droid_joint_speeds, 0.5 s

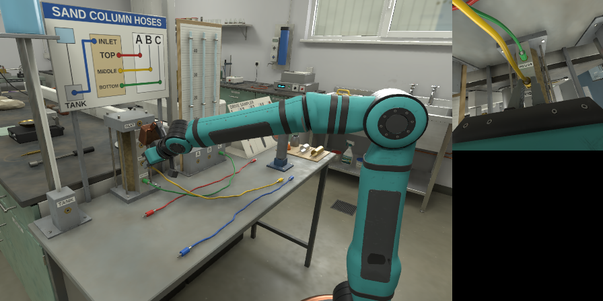R joints -19 0 108 -34 28 44, 783 190 968, 77 0 -64, 1 100 1, 14. Base. Camera 26 725 1371, 57 -74 -36, -78 -62 4

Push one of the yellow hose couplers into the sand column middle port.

[0.01, 0.03, -0.03, 0.02, 0.00, -0.03, 1.00, 0.000, 0.000, 0.000]
